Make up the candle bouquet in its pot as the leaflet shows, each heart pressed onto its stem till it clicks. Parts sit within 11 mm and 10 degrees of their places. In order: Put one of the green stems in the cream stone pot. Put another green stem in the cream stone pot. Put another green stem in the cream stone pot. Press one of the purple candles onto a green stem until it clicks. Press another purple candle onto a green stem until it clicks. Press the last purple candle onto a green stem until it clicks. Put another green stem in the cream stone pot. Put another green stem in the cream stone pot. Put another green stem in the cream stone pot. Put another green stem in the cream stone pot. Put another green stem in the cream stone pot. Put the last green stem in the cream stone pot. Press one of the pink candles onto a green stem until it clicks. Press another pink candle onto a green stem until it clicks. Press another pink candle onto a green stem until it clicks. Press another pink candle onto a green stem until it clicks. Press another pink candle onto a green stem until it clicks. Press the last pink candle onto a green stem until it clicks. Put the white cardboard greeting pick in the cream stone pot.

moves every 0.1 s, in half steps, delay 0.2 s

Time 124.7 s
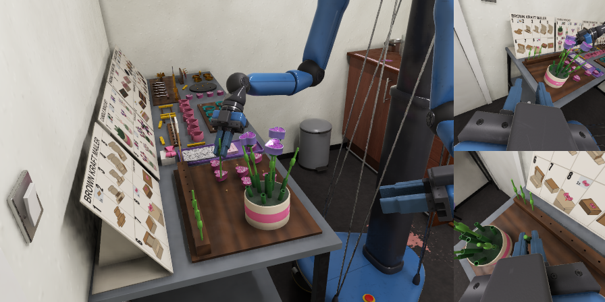C528 R492619469473567431407501536011e575589553 L568600379412534533535500594030e632588439

R575480513490484504500
R574478501488484504500
R574478489488484504500
R571476482490486504500
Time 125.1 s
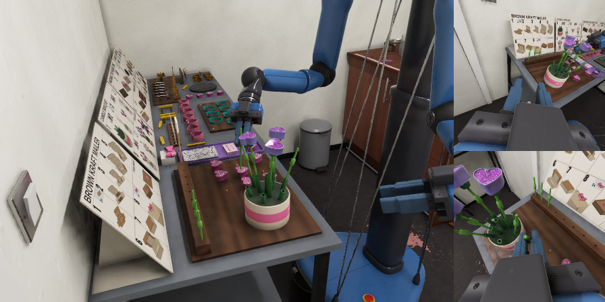C528 R509614472480560423403500525011e587592561 L568600379412534533535500594030e632588439

R565478476490488504500
R557482472490490504500
R543490474492492502500
R527500481
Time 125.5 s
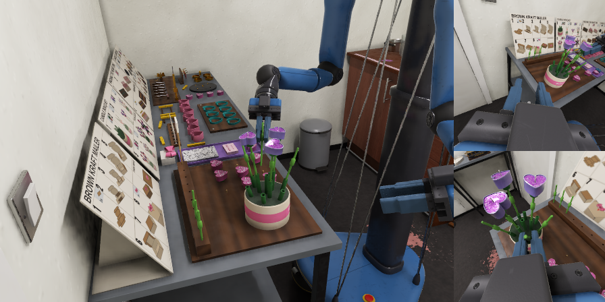C528 R523609467485554417401497516011e593593565 L568600379412534533535500594030e632588439

R514510488498498500500
R504512492
R500508498
hold
